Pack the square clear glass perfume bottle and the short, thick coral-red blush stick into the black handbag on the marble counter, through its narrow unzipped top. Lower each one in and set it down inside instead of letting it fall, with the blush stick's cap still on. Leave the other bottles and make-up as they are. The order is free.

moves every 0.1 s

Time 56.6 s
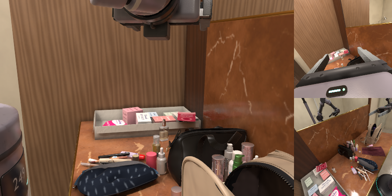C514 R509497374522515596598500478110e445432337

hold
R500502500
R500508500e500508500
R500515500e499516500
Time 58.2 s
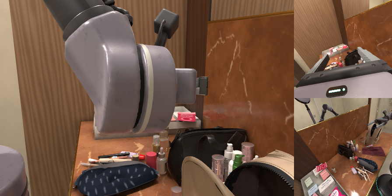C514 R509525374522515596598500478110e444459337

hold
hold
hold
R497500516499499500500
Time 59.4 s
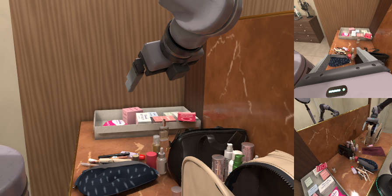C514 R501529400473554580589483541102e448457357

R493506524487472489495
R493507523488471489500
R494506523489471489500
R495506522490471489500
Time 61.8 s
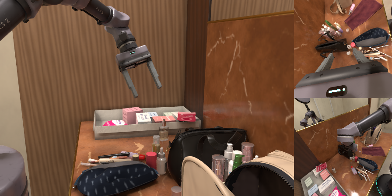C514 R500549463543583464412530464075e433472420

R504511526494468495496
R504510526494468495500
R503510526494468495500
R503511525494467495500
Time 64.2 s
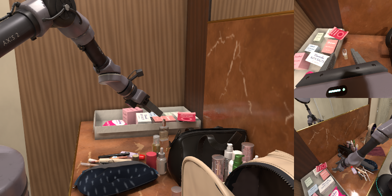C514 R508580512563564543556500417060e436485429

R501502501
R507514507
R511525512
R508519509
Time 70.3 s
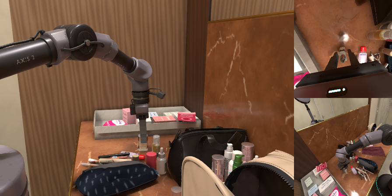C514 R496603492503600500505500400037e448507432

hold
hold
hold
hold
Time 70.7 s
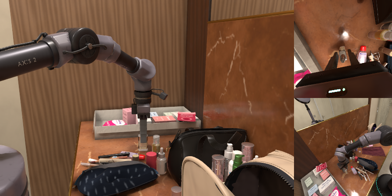C514 R495603492500600500506500400037e450509431

hold
R500500500500500500463
hold
hold
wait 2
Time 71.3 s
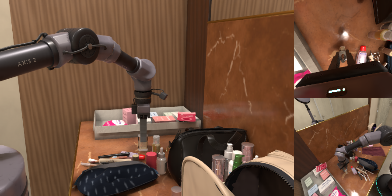C514 R495603492500600500506500400023e450509431

hold
R500492500
R501477500
R503461498501506500500
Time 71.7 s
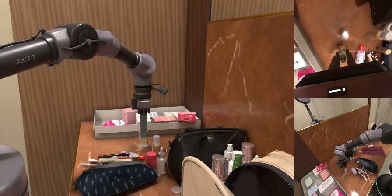C514 R496596492500600501504501400023e450506431

R505450496503517501500
R510445493505524502500
R515444489506527502500
R521448484506528501500
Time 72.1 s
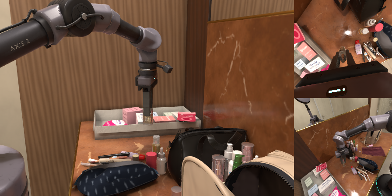C514 R501572488501600510468509406023e450491424

R527454480505529501500
R534462475505529501500
R540470471506529501500
R544478467506529501500
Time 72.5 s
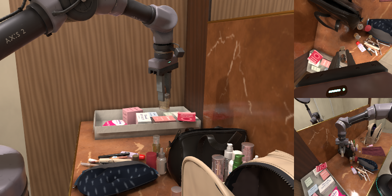C514 R517556477505598518430516431023e453482413

R546486465506528501500
R546494465506528500500
R546499464506528500500
R542501467505526500500
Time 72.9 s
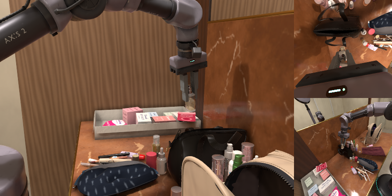C514 R537554460512597523407519468023e461482404

R535503473505521500500
R523503482503514499500
R509501493
R501500500500501500500
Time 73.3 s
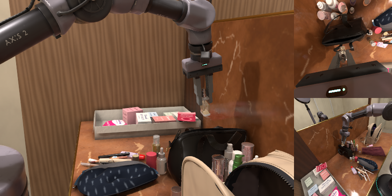C514 R546555454517596524403521485023e465483399

hold
R500500500
R501503497506500501500
R504506492518500503500
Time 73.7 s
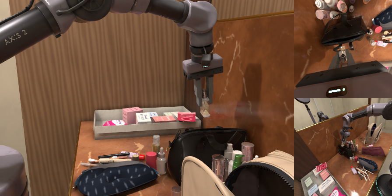C514 R546556454515594531403520487023e465483398

R507507487526500505500
R508507486528500506500
R509510487526500505500
R509515485523500504500
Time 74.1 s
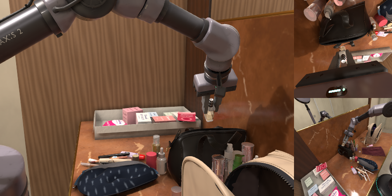C514 R549561448508576564401516494023e470483385

R507517487516500503500
R503516494507500501500
R500515498
R500513498
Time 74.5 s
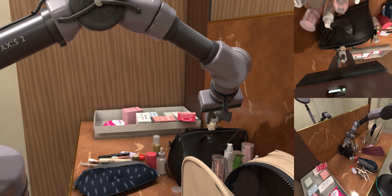C514 R551567445507569572401515495023e475488380

R501513497
R500513497
R500513498
R500514500
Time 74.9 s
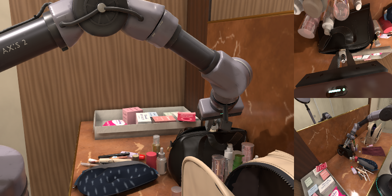C514 R551573444507569572401515495023e476491380

R500515502
R500514503
R500510502
R500506501
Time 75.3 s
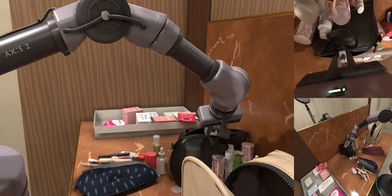C514 R551578445507569572401515495023e477494381

hold
hold
hold
hold
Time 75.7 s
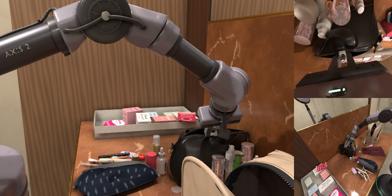C514 R551578446507569572401515495023e477494381

hold
hold
hold
hold
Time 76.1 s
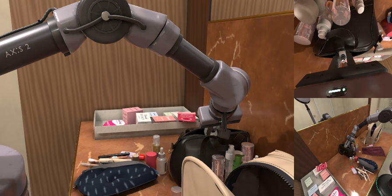C514 R551578446507569572401515495023e477494381

hold
hold
hold
hold
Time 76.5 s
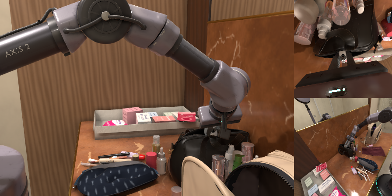C514 R551578446507569572401515495023e477494381

hold
hold
hold
R498502506491500498500
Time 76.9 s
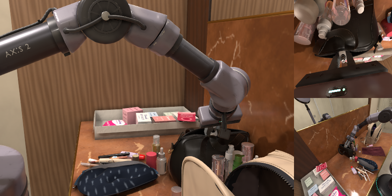C514 R551578446507569572401515495023e477494381

R497503512481500496500
R498502512477501495500
R501502508477501495500
R502503505478500495500
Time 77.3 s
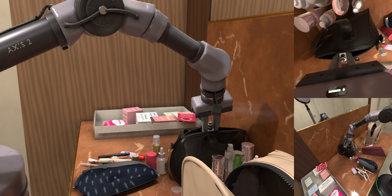C514 R550580450513589543402519490023e473491391

R503505503479500494500
R504510503483501494500
R505514503488501494500
R503511502493501496500
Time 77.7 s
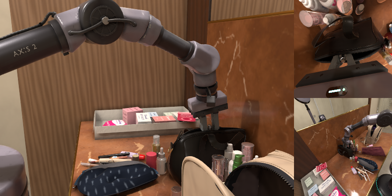C514 R552585451520595523404524485023e471495400

hold
R500499500
hold
hold
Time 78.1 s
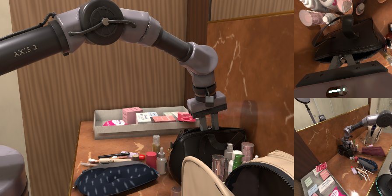C514 R552585451521595521404524486023e470495401

hold
R503512504
R506525507
R507530509500500499500
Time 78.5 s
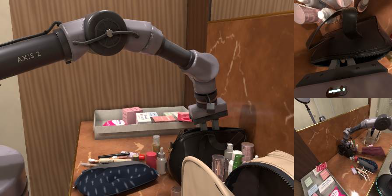C514 R553591452520596521404524486023e472501402

R507526508501500498500
R504520505
R501514502
R500507501
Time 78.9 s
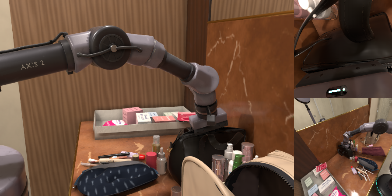C514 R555600455521595521404525486023e474509404

hold
hold
hold
hold
R501503500500500499515
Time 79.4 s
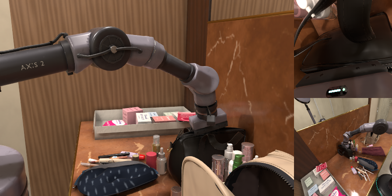C514 R555600455521595521404524486023e474509404

R502504501500500499511
hold
R503502501501500499521
R504502501
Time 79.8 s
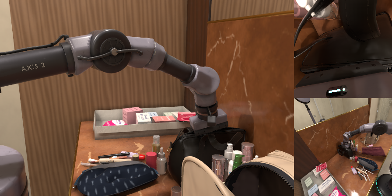C514 R555601455521595521404524486033e474511404

R503500501
R501492499
R499482498
R497477497
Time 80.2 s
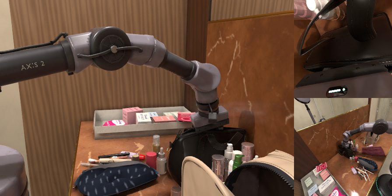C514 R556598454521595521404524486044e474508404

R496474497500500499500
R496471496
R496469496
R495467495
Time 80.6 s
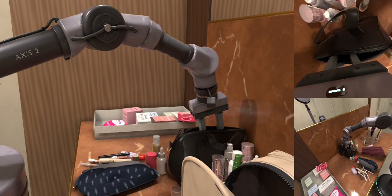C514 R554586453523595522404526486044e471497402

R495468495
R497480497
hold
hold
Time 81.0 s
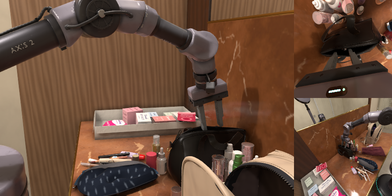C514 R553575451522595522404526486044e469491400

hold
hold
hold
hold
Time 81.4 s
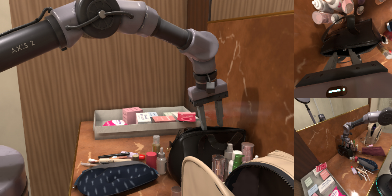C514 R553576451522595522404525486044e469492401

R495489498501508501500
R489479496501517503500
R480475494501527505500
R472477493502537507503
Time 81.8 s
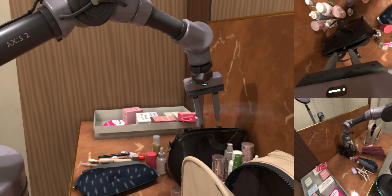C514 R549570450523595519403523504044e464484400

R465481493502541507500
R461486493502541508500
R460493494502542508500
R459498494501542509494
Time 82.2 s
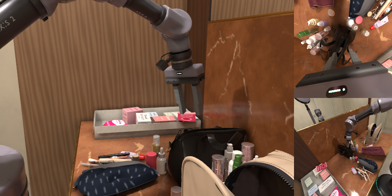C514 R532562447522597508427511567047e454471400

R458503494501541509500
R459509495502541508493
R462516495502542508500
R464522495502542509500
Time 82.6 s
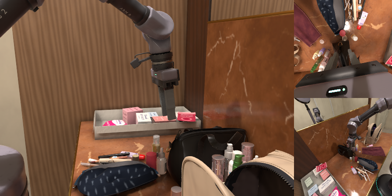C514 R514566445513599500481502598040e447466400

R470528497502541508500
R476533498502539508500
R484537498502530506500
R490539498502520504500
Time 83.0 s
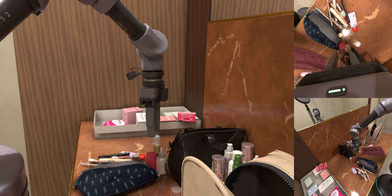C514 R504580443502600499537500593040e449469403

R494533499501510502500
R498525500
R499514500
hold
